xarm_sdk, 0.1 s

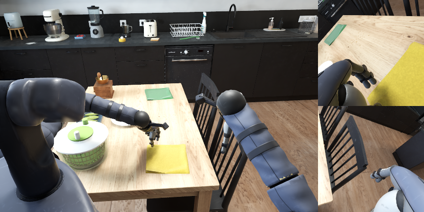R 584 -153 1023, 0 0 -100, 100 0 0, 96, tips 15 -12 123, 24 105 124, 6 106 125, -10 40 66, -21 39 60. L 608 237 805, 1 0 -100, -92 -39 -1, 36, tips 15 -21 124, 24 -72 125, 6 -72 125, -10 -41 66, -21 -40 59. Camera -8 -354 1488, 65 58 -49, 66 -75 -1
right.set_servo_cartesian([583.6, -153.3, 1023.4, -180.0, 0.0, 90.0])
right.set_gripper_position(850)
right.move_thumb(15.0, -12.3, 123.0)
right.move_index(23.7, 105.4, 124.3)
right.move_middle(6.1, 106.3, 125.3)
right.move_ring(-9.9, 40.0, 66.3)
right.move_little(-21.1, 39.1, 59.9)
left.set_servo_cartesian([608.0, 237.5, 804.9, -179.4, 0.0, -67.2])
left.set_gripper_position(316)
left.move_thumb(15.1, -21.4, 124.1)
left.move_index(23.9, -71.8, 125.2)
left.move_middle(6.4, -72.4, 125.4)
left.move_ring(-9.9, -40.6, 66.2)
left.move_little(-21.4, -39.5, 59.1)

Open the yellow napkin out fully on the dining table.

right.set_servo_cartesian([583.4, -153.2, 1023.4, -180.0, 0.0, 90.1])
right.move_thumb(14.9, -12.0, 123.1)
right.move_index(23.8, 105.4, 124.3)
right.move_middle(5.4, 106.3, 125.3)
right.move_ring(-10.0, 40.3, 66.2)
right.move_little(-21.4, 39.2, 60.2)
left.set_servo_cartesian([606.2, 239.9, 797.0, -179.5, 0.3, -58.7])
left.set_gripper_position(314)
left.move_thumb(15.0, -21.8, 123.9)
left.move_index(23.8, -71.8, 125.2)
left.move_middle(6.4, -72.5, 125.4)
left.move_ring(-9.9, -40.7, 65.9)
left.move_little(-21.3, -39.4, 58.7)
